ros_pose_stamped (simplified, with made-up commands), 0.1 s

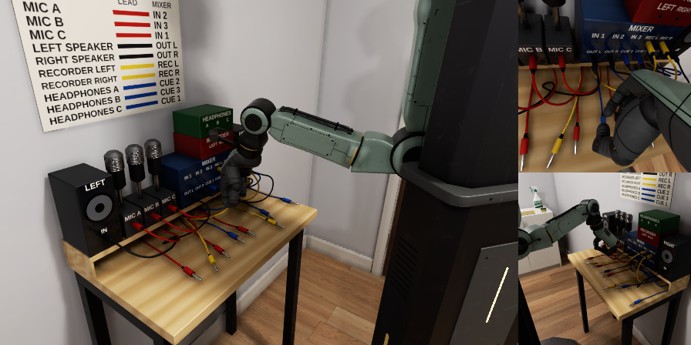R 293 334 112, -34 19 -92, 94 4 -34, 5, tips 23 39 129, 24 74 131, 8 52 90, -13 48 80. Base. Camera -464 469 539, 88 -25 -39, -27 -96 2
pose: {position: {x: 0.2933, y: 0.3335, z: 0.1117}, orientation: {x: -0.693, y: -0.693, z: 0.051, w: 0.192}}
gripper: {position: 0.0050}
thumb: {thumb_x: 0.0226, thumb_y: 0.0389, thumb_z: 0.1292}
index: {index_x: 0.0237, index_y: 0.0737, index_z: 0.1308}
middle: {middle_x: 0.0081, middle_y: 0.0523, middle_z: 0.0895}
ring: {ring_x: -0.0135, ring_y: 0.0482, ring_z: 0.0797}
base: {forward: 0.0000, left: 0.0000, turn_left: 0.000}

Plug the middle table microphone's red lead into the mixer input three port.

pose: {position: {x: 0.2807, y: 0.3292, z: 0.1065}, orientation: {x: -0.588, y: -0.787, z: 0.095, w: 0.161}}
gripper: {position: 0.0048}
thumb: {thumb_x: 0.0225, thumb_y: 0.0390, thumb_z: 0.1292}
index: {index_x: 0.0236, index_y: 0.0742, index_z: 0.1307}
middle: {middle_x: 0.0081, middle_y: 0.0521, middle_z: 0.0901}
ring: {ring_x: -0.0135, ring_y: 0.0481, ring_z: 0.0792}
